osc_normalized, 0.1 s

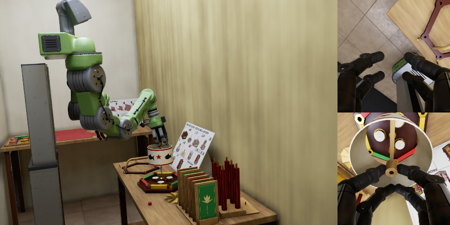R 468 120 233, 22 -13 -97, 49 87 0, 13, tips 18 -17 146, 18 12 146, -18 8 146, -18 -4 146. L 223 592 200, -1 0 -100, 71 -71 0, 30, tips 18 23 147, 18 -23 147, -18 -23 147, -18 23 147. Base. Camera -19 -1559 642, 30 94 -14, 95 -31 -6

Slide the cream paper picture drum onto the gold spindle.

[0.001, 0.002, -0.014, 0.000, 0.000, 0.000, 0.99, 0.000, 0.000, 0.000, 0.000, 0.000, 0.000, 0.000, 0.000, 0.000, 0.000, 0.000, 0.000, 0.000, 0.000, 0.000, 0.000, 0.000, 0.000, 0.52, 0.000, 0.000, 0.000, 0.000, 0.000, 0.000, 0.000, 0.000, 0.000, 0.000, 0.000, 0.000, 0.000, 0.000, 0.000]
